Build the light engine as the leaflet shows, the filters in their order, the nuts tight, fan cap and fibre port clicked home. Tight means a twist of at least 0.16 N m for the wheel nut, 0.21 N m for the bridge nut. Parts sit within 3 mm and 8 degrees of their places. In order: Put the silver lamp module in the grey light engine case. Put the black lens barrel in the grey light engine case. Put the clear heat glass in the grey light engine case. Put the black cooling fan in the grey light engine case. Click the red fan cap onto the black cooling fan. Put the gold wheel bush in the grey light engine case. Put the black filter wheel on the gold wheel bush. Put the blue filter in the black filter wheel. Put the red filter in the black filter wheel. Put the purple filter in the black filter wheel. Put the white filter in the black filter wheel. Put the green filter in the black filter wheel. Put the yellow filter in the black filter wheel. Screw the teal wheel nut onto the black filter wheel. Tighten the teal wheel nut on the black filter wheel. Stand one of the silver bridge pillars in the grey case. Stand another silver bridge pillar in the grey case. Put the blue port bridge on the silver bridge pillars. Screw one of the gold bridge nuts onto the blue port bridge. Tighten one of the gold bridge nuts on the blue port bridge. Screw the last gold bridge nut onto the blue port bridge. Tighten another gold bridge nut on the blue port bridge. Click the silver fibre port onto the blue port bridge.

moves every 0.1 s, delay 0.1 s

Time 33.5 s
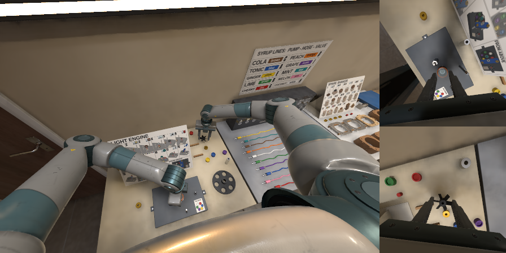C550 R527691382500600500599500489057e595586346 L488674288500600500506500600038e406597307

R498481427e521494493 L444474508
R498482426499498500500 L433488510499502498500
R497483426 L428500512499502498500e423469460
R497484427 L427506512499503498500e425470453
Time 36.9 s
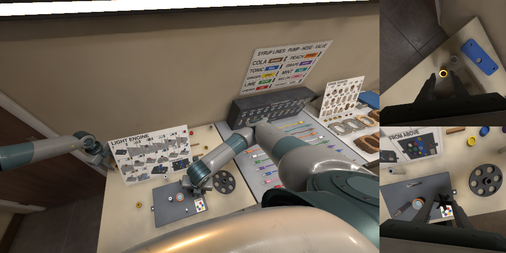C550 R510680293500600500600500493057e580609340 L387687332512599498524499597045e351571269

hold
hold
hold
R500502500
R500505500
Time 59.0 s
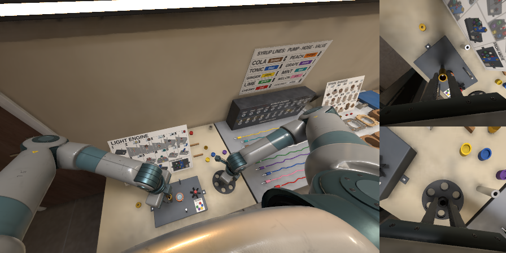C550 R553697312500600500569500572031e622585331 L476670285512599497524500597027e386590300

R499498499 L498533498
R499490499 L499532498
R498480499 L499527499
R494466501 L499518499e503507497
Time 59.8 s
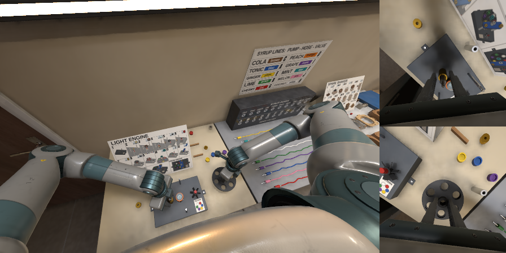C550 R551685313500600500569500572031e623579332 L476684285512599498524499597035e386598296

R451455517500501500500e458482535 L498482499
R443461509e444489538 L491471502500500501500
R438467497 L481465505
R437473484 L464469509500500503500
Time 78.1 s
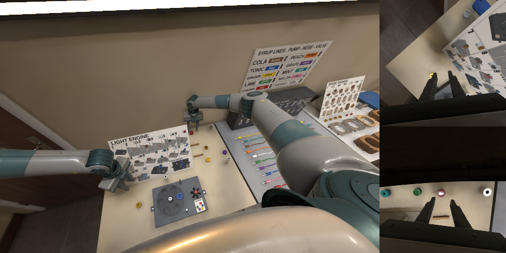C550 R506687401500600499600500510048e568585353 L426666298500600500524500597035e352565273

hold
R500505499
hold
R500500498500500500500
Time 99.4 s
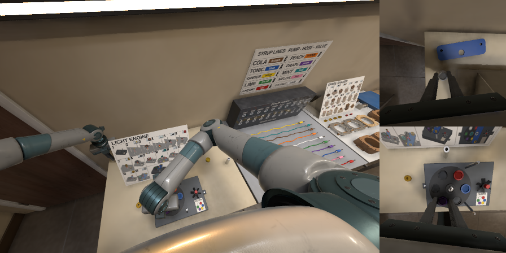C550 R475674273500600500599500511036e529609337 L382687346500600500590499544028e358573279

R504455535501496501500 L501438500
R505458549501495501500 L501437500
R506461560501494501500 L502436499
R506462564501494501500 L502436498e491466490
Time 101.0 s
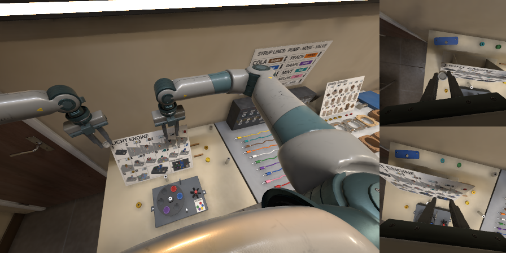C550 R478627349496600504593502537043e564561360 L403629332500600500583500555028e349539269

R505505570503492501500 L559532462500490499500
R505522565503492501500 L559535463500490499500
R505538557503492500500 L559536464500490499500
R506550550503493500500 L559537466500490499500
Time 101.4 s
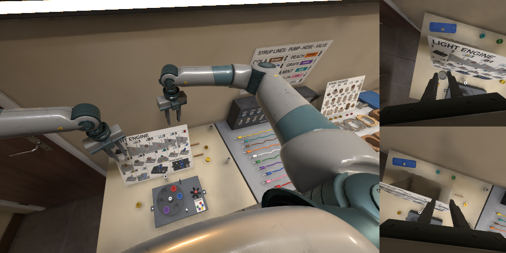C550 R479628371495600506589502545043e568558360 L422639320500600500576500564028e353543276

R504558544503493500500 L558537466500490499500
R502562541503493501505 L558536466500490499500
R501564538503493501500 L558536465500490499500
R501564536503494501500 L558535464500490499500
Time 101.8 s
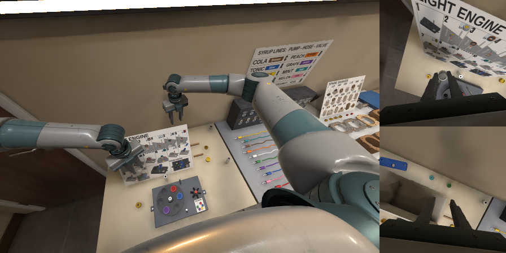C550 R480646386495600507585501552048e566567358 L440651310500600500569500573028e362554288

R501563531503495501500 L558535463500490500500
R501562525503495501500 L556535464500490500500e548551529
R501561518 L552533467500491500500e546549523
R502559513502497500500 L545530471500492499500e540544515
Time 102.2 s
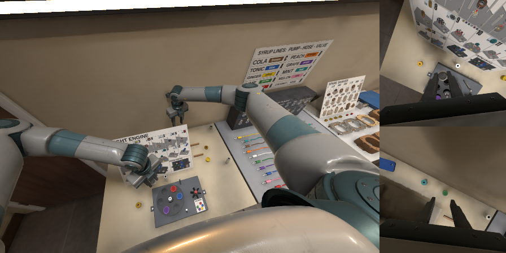C550 R480666396493599508582501557048e561577356 L458663299500600500560500580028e376571299

R501556507 L532527480
R501551503502499500500 L519523488
R500543500 L508516494
R500533498
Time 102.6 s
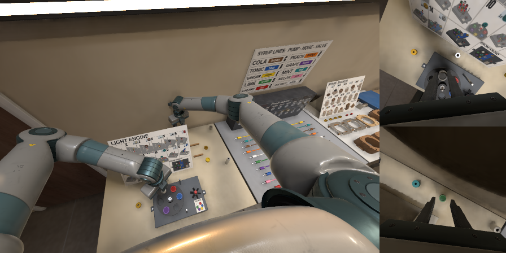C550 R481685400493599509581500559048e555587353 L468672293500600500556500583028e387584303

R500520498
R500510498 L501500499
hold
hold
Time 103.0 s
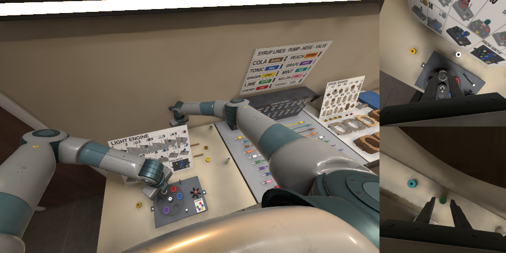C550 R481692399493599510581500559048e553592351 L469674292501600500556500583028e388586303

hold
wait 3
R499498498 L499499499
hold
hold
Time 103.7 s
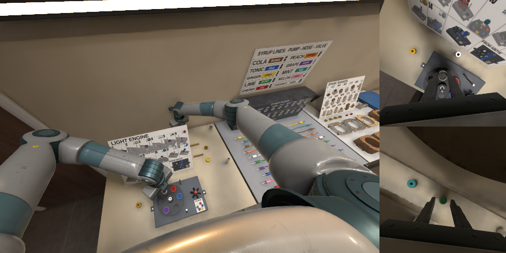C550 R481692399493599510581500559048e553592351 L469674292501600500556500583028e387586303

hold
hold
R502504498 L500502500
R504510498 L500504500
R504515498 L500506500
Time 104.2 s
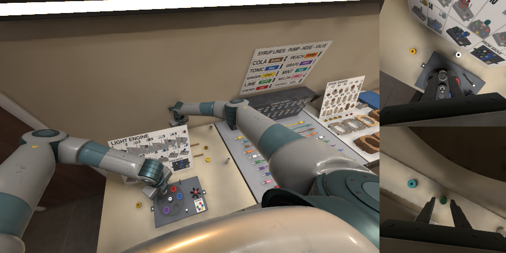C550 R481692399493599510581500559048e553592351 L468674293501600500556500583028e387586303

R503516499 L500506500
R501512499 L500506500
R500508498 L500506499
hold
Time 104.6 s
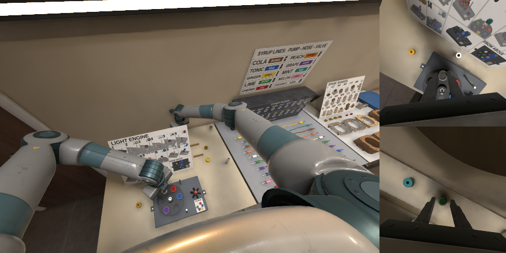C550 R481697399493599510581500559048e552595350 L468676293501600500556500583028e387587302

L500503499
hold
R500499499500500500474
hold
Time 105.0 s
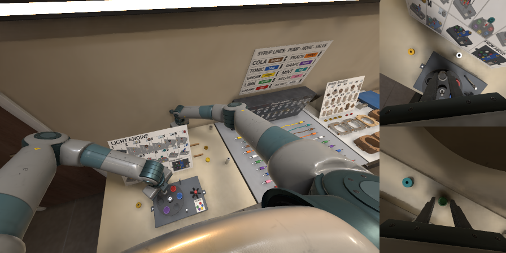C550 R481698399493599510581500559047e551596350 L468677293501600500556500583028e387588302

hold
hold
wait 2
R500497499500500500490 L500499499501500500515
R500490499 L500499499501500500508
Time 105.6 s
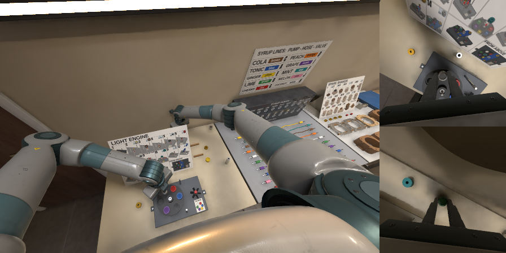C550 R481698399493599510581500559029e551596350 L468677293501600500556500583028e387588302

R500480499 L500498499
R500465498 L500492499
R500453498 L499485500
R500443498 L492479504
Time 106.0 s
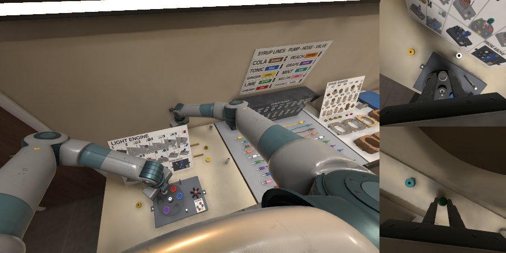C550 R481693399493599510581500559028e553593351 L468677293501600501556499583036e387587302

R499438498 L483475509
R499437497 L469473516
R498437494499499500500 L459473522
R498437487499498499500 L451474526e457456478
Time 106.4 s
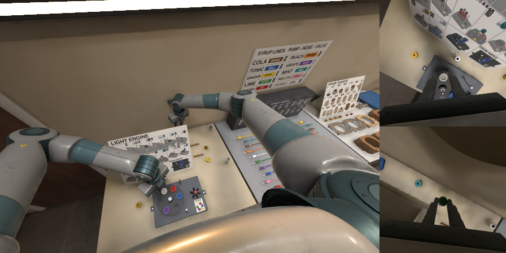C550 R481675399493599510581500559028e558583355 L464670296501600501556499583036e382581301

R498437480500497499500 L447474527
R498436472500495499500 L446474528
R499437465499494500500 L446474528
R498438459499494500500 L446474528
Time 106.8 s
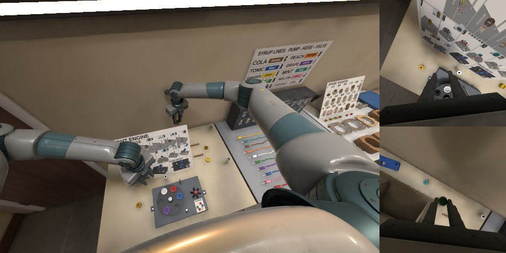C550 R480655394493599510579499561028e564572357 L448662304501600501556499583036e368567293

R497440454499493500500 L446474528
R495444450499493500500 L449475526500500501500
R493448447499492499500 L453478524
R493458440499492499500 L463482518
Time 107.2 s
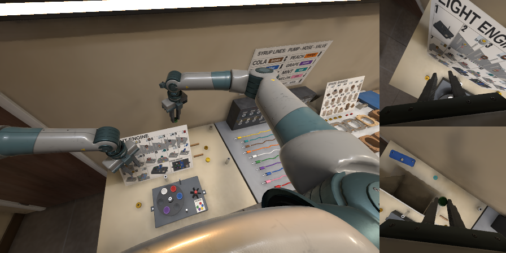C550 R479636380492599510574500567028e568562359 L430653314501600501556499583036e357557281

R493471434499491499500 L474487513e491485488
R492489430499491500500 L485492507e497491495
R492505430499491500500
R492520432499491500500
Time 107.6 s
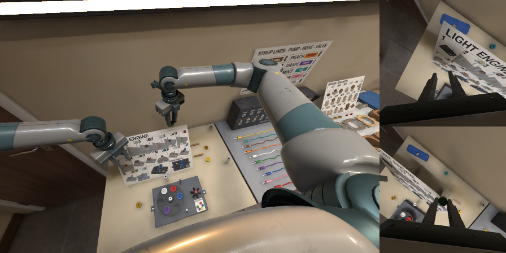C550 R477624361491599509568499574028e567556360 L420649319501600501556499583036e353551276

R492530433499492500500
R492535435499492500500
R492536435499493500500
R493538436499493500500
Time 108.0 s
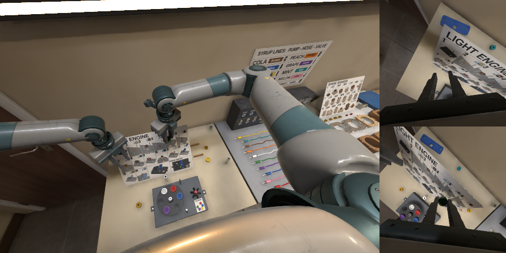C550 R474633340491599508561499580028e561562359 L419649319500600500556499583036e353551276

R492538437499493500500
R492538437500492500500
R492538437500492501500
R492538436500492501500
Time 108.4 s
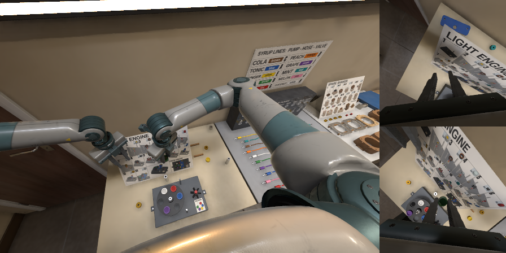C550 R471645320491599507554499584028e550573357 L419649319500600500556499583036e353551276

R493539437500493501500
R493538436500493500500
R494537437500493500500
R494534442500493500500
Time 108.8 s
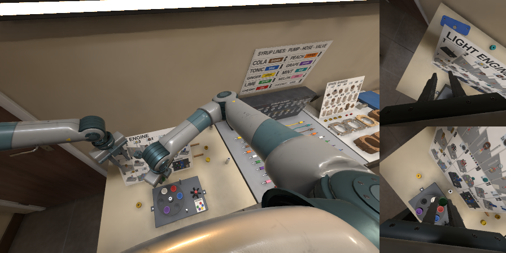C550 R468658300490599506547499588028e538586352 L419649319500600500556499583036e353551276

R495531451499494501500
R497528466
R500524480
R501517491
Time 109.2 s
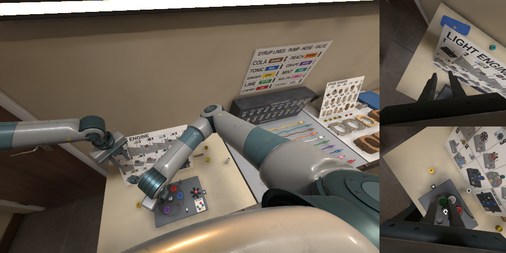C550 R466669284489599505541500591028e528597345 L419649320500600501556499583036e353551276

hold
hold
hold
hold
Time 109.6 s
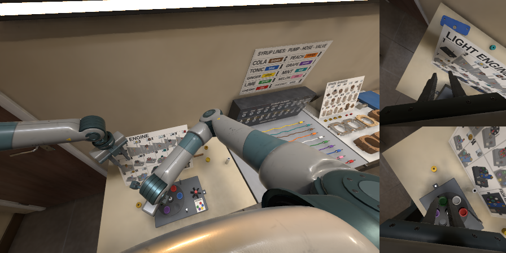C550 R466673282489599505540500591028e528600343 L419649320500600500556499583036e353551276

hold
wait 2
R503499500 L503499500
hold
hold
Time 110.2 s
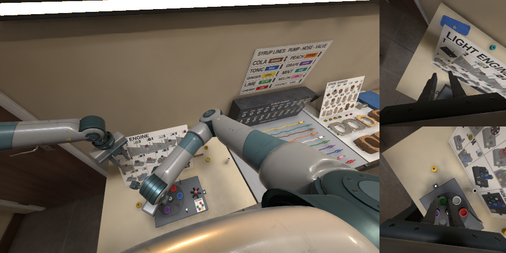C550 R466673282489599505540500591028e528600343 L420649320500600501556499583036e353551276

hold
R501500500
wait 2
R501502498
R502504497
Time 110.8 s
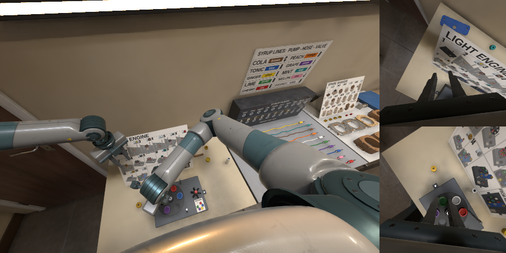C550 R466673282489599505540500591028e528600343 L420649320500600501556499583036e353551277

R502506497
R501507498
R501507498
R501507499
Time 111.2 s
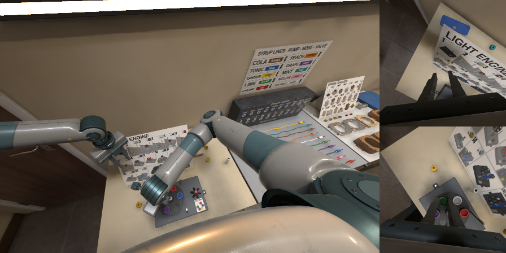C550 R466675282489599505540500591028e528601342 L420649320500600501556499583036e353551277

R501505499
hold
hold
hold
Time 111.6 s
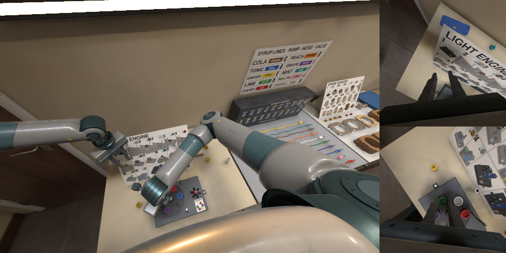C550 R466677281489599505540500591028e528602342 L420649320500600501556499583036e353551277

R501500499501500500514 L504494505500501500500
R501499499501500500508 L507487513500503500500
R501491499 L512477525500506500500
R502481500 L516468534500509500500
R507467502499501500500 L521461541500511500500
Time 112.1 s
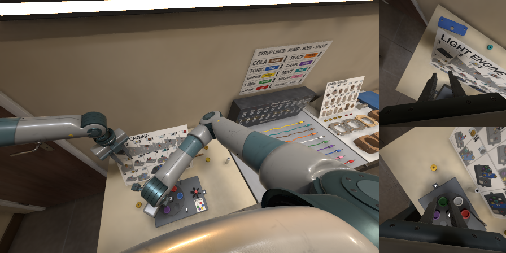C550 R467677281489599505540499591036e528602342 L421646323500600500558499581036e355549279

R516461506499504500500e510481513 L523457545500512500504
R530467513498508499500e528485516 L525457549500513500500
R543481521498511499500 L526461553500514500500
R553496527498514499500 L528472557500515500500
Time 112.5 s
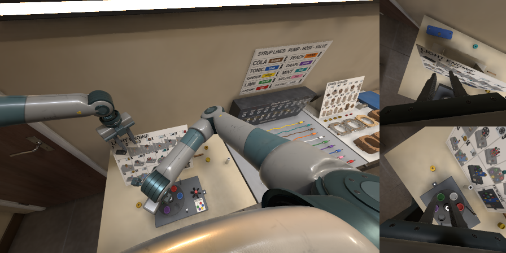C550 R470666283489599505544500590036e531597345 L427633337501600500568499573040e362542288

R560507530498516499504 L530486559500516500500
R563514532498517498500 L529505556501517500500e545507540
R564517532498518498500 L526522553501516500507
R564518532498518498500 L523536548501515500500
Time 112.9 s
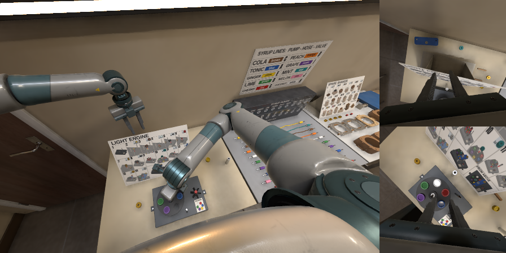C550 R487666292491600504558502582040e552596350 L436627356501600499580500560040e374540300

R563518532498518498500 L522545545501514500500
R561518535498518498500 L521549543502514500500
R558518539498518498508 L520550542502513501500
R553519545498518498500 L518551541502512501500
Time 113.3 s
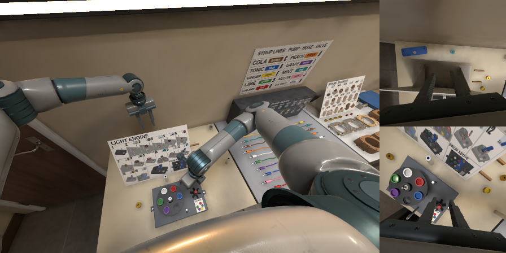C550 R507672303494600503573503568040e580594348 L443640371501600499589500547047e388549310

R547520550498519498500 L516553539501511501500
R538520557499519497500 L513555534501510500500
R530518562499519497500 L510556528502508500500
R523517564499518498500 L507555520502506500500
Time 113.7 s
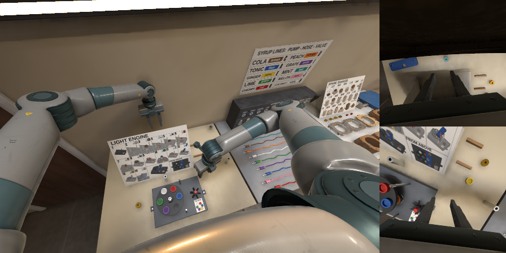C550 R523679319497600501586502552048e602588343 L448656385501600498594500535047e403562317

R518516562499517498500 L504554513502505500500
R514516554500515498500 L503551507
R510516543500512499500 L501549503
R506518528 L500546501
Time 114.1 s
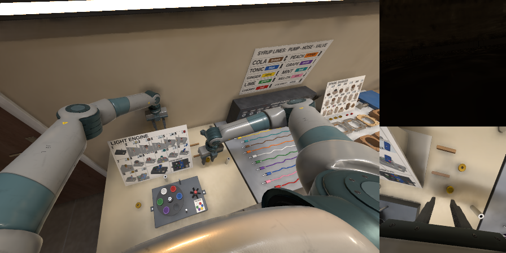C550 R529685339499600500594501534048e607584341 L451673390501600499596499529047e415575319

R503519514 L499543500
R501514505 L499537499501500501500
L499529498
R499502500 L499518498
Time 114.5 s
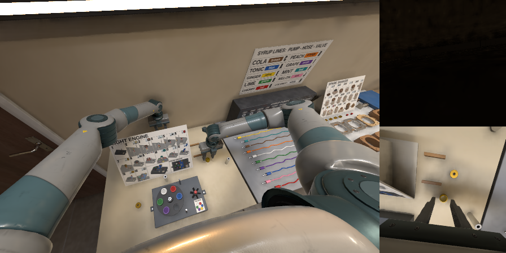C550 R531691346500600499596500528048e607586340 L451688391501600499596499528047e424585318

hold
hold
R499499498
hold
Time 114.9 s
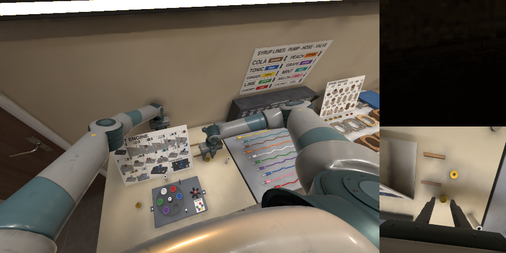C550 R531692347500600500596500528048e607586340 L451693391500600500596500528047e428589317

hold
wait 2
R498499498 L498498497
L497498496
hold
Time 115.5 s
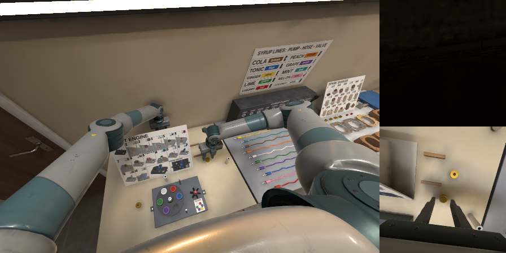C550 R531692346500600500596500528048e607586340 L451693391500600500596500528047e428589317

hold
hold
hold
R501505499
R502511500e494503501
